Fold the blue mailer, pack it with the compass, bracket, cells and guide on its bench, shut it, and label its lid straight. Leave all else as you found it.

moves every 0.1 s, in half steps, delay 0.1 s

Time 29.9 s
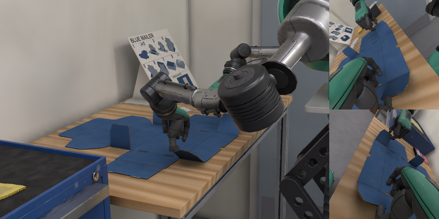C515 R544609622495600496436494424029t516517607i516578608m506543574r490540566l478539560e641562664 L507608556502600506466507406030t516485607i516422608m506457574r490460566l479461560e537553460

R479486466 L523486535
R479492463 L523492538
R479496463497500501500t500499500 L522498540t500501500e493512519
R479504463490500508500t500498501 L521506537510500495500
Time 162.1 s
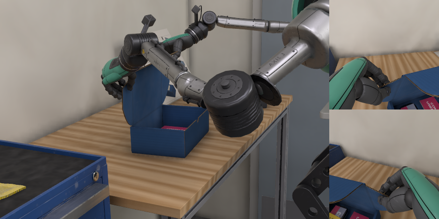C515 R499571645475576440406496534000t515540624i520553625m503553625r487553621l473549609e618544654 L472570572519577561594504466000t515461623i521448625m504448625r488448621l472451609e530557464

L500500500i499512495
R501500498
hold
R502502497501510498500 L504502500498490499500
R507502493500528496500 L510502499498470496500
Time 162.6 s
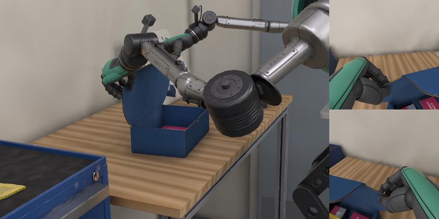C515 R499571645475576440406496535000t515540624i522553625m503552625r488552621l473549609e618544654 L472570572519577561594504466000t515462624i520449625m504449625r488448621l472451609e530557464

R513502491499542494500 L515502498499456494500
R514502490496548495500 L517502499499452494500
R511502486494548494500 L516502501499452494500
R510502485493548496500 L518502505500452493500t502482493i500510496r501504498
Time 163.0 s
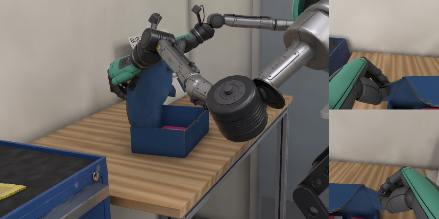C515 R501571644461577450421500561000t515539624i522552625m503553625r488554622l473549609e625542657 L474570572502577564600500496000t515462624i520450625m503448625r487447622l472451609e532561466

R509502482493548496500e503504499 L520502506501452491500
R511502479492548495500 L524500508503452492500
R511502479490548496500 L524500510504452490500
R509502478488548497500 L525502513509452489500
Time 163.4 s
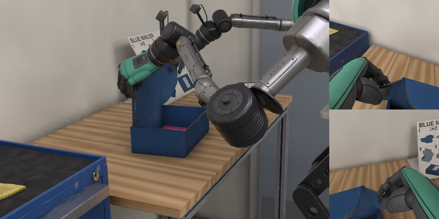C515 R503571641449576460443505582000t514539624i522552625m503553625r488554622l473549609e625543657 L477570572486576563596496527000t514462624i522450625m503448625r488447622l472451609e533565473

R509504475484546499500 L525502513512454489500e507520556
R510504473481546500500 L526502514512456489500e509516557
R510506473481544504500 L526504514515456491500r500502499e515520555
R510508473479542511500 L528506515522458495500e523524545
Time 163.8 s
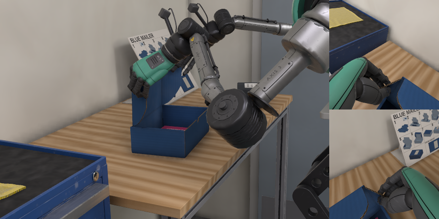C515 R506571637436573474478516596000t515539624i522552625m503553625r488553621l473549609e620548653 L481571574468573561579485559000t515462624i522449626m504448625r488448621l472451609e535571487

R511510471479540515500t503520492r500499500 L531508515527460498500e529526537
R511510471478540519500 L530510516529460499500e530526535
R516516475482534524500 L533514511529466506500e535530520
R525524475490526534500 L538522503529474521500e556542497
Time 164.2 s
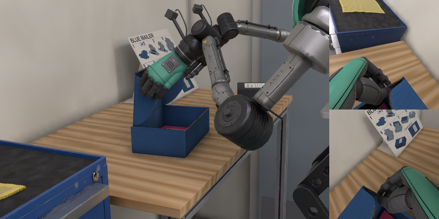C515 R508572633424563483501527596000t515538624i522552625m503553625r488552621l473549609e619552651 L485572576452563562561473575000t515463624i522449626m504448625r488449621l472451609e540575492

R533530478499518542500i499492496e554554477 L543530496529484530500r500501500e576550477
R534536479505510545500e568564467 L540536492525492535500e587548463
R532538483510502544500e575564460 L538540493520498539500e585538454
R530540486513498544500i499494498e579560453 L533542492518502542500e571526448
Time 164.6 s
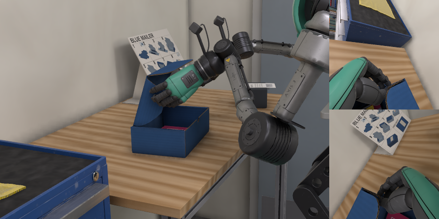C515 R514577629408540495507529595001t515537625i522551624m503554625r488553621l473549609e629563646 L493576574433540563556470578001t515464624i522450625m503447625r488448621l472451609e554584489

R526538485511496542500e579566434 L529542492518504539500e561516451
R520536487512494538500e580582395 L526540493515506536500e550510458
R518532490512494534500e578586353 L522536495513506532500e593518480
R518524495509496523500e555556383 L517526496508506521500e594518498
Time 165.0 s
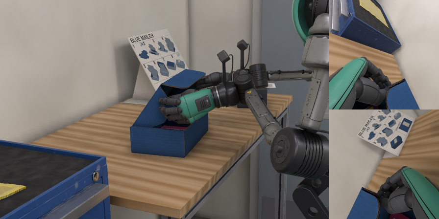C515 R520585627401511495497519598001t514537625i521552625m503555626r488554622l473549609e649582624 L499584572426510567565482574001t515464624i522450625m503447625r488448621l472451609e573589480

Re524520447 Le551508501
Lt503479492i498509496m501507497
hold
R498500499t504518494m501492497 Lt503481493i499508497m501506498
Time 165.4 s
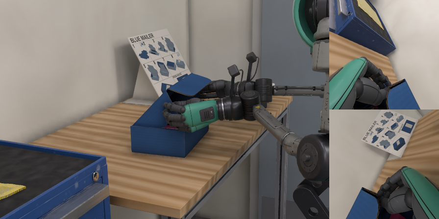C515 R522587627400505495496515599001t514537625i521551625m503555626r488554622l473549609e652585617 L500585571426504568566485573001t515464624i521450625m504447626r487447621l472451609e579590480

Rt501507498i500498499m501497499r500499500 L502502501t502485495i500506498m500505498r500501499
R502498497t500499500i500501500m500501500r500501500e506504487 L501502498t502487495i500505498m500504498r500501500
R502498497t500499500i500502500m500502500l500502500e507506478 L499502497t502489496i499504498
R501498498t500499500i500502500m500502500r500502500l500503500e506506480 L499502494t502490497m501504499r500501500
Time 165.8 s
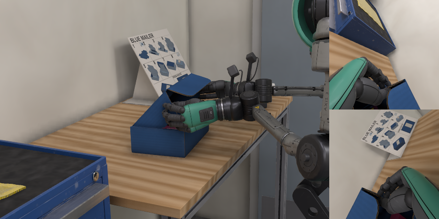C515 R522587627400504495495515599003t514536625i522552625m503555626r488554622l473549609e653585616 L500586571427504568567485573001t515464624i521449625m504447626r487447621l472451609e579590480

R503498499t500498500i500502500m500503500r500503500l500503500e505506482 L497500493t502491497i500502499
R504500500t500496499i500506500m500506500r500504500l500505500e507506481 L497500493m500503499
R519500500t501491499i500512500m500510499r500512500l499515501e522502476 Lt501491497i500501500m500502499
R537498502t501487499i500515500m500512499r500516499l499518501e538498470 Lt501491498
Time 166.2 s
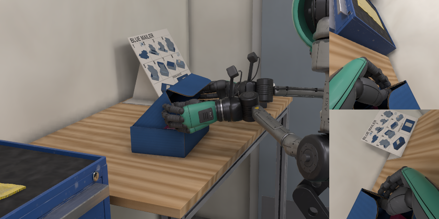C515 R522587626400504494494516599009t514533625i522556625m503559626r488558622l473553609e654586612 L500586570427504568567484573002t515465624i521450625m504448626r487447622l472451609e579590478

R544496509t501484500i500518500m501515500r500517500l500521500e545496469
R543496518t500484500i500517500m501515500r500512500l500515500e541494472 L501500498i501500500
R538494526t500490500m501511500r500510500l501512499e538494474 Li501500500
R536492530501500498500i499505500m500506500l501508499e533492481
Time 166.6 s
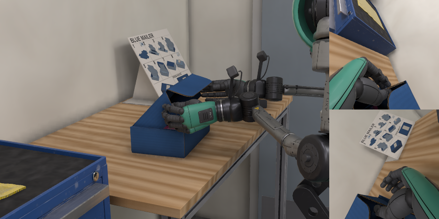C515 R531586628400504494494516599046t515516624i522577625m504577625r488577622l472577610e663585606 L500586570427504568567484572002t515466625i521450625m504448625r487447622l472451609e579590478

R538486522515492488500e541480507 Li499501500
R539476510531480473500e552460552
R530468505540474466500e546438600 Lm500501500
R521464504541474465500e531420628
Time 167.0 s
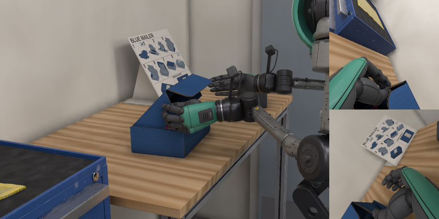C515 R539583633402514488489506599056t515511624i521582625m504582625r488583621l473584609e672581609 L500586570427504568567484572002t515465625i521450626m504448625r487447622l472451609e579590478

R507462504542474463500e508408633
R494460501542472463500e487402626
R483460494541472465500e467404612
R475462487541474465500
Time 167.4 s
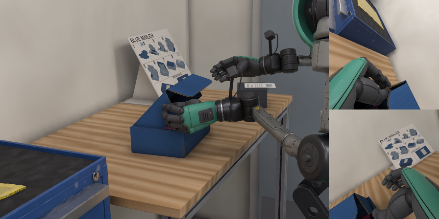C515 R541576633415548478464478591056t515511624i521582625m504582625r488583621l473585609e672557642 L500586570427504568567484572002t515465625i521450626m504447626r487446622l472451609e579590478

R466462479542474463500
R458466466542474463500
R448472448542474463500
R441476432541472465500
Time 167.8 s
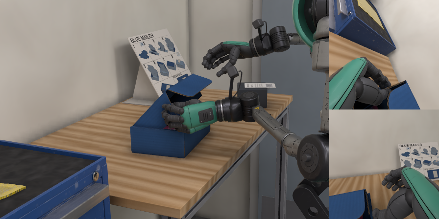C515 R534569628435574484442465573056t515511624i521582625m504582625r488583621l473585609e655554651 L500586570427504568567484573002t515465625i521450626m504447626r487446622l472451609e579590478

R438480418540472466500
R437486408536474469500
R441494402533478471500
R447498400529482476500e363508459
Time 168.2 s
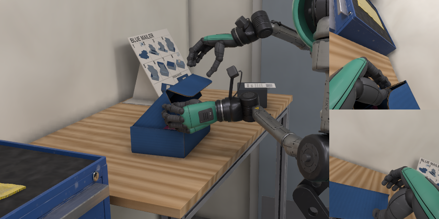C515 R524567613454589495423463552056t515511624i521582625m504582625r488583621l473585609e632561648 L500586570427504568567484573002t515465625i521450626m504447626r487446622l472451609e579590478

R451502401527484479500e376498453
R455504406523484482500e391494448
R471504437515490488500e432496462
R489502476e475498484
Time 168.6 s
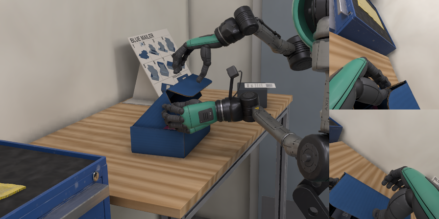C515 R514568592469595509412468535056t515511624i521582625m504582625r488583621l473585609e605562637 L500586570427504568567484573002t515465625i521450626m504447626r487446622l472451609e579590478

hold
hold
hold
hold
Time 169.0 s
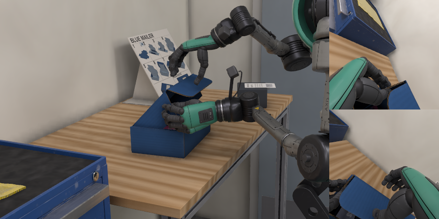C515 R513568589471595511411469533056t515511624i521582625m504582625r488583621l473585609e602562635 L500586570427504568567484573002t515465625i521450626m504447626r487446622l472451609e579590478

R498500499
hold
hold
R488494500500502500500
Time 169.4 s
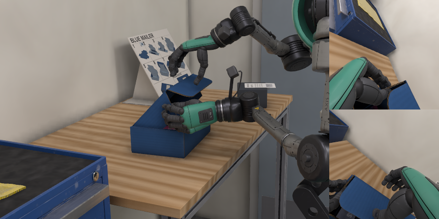C515 R513568589471595511411469533056t515511624i521582625m504582625r488583621l473585609e602562635 L500586570427504568567484572002t515465625i521450626m504447626r487446622l472451609e579590478

R479490499500504500500
R482500498501504503500
R493516500
R499528502502500504500
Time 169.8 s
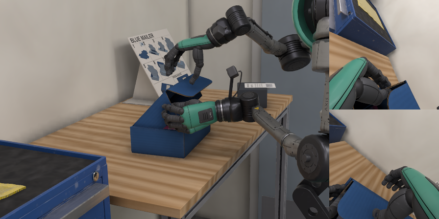C515 R509568589470595512412468535056t515511624i521582625m504582625r488583621l473585609e600561633 L500586570427504568567484572002t515465625i521450626m504447626r487446622l472451609e579590478

R499530502501500506500
R497530501502500508500
R497530501503500507500
R497524501502502504500
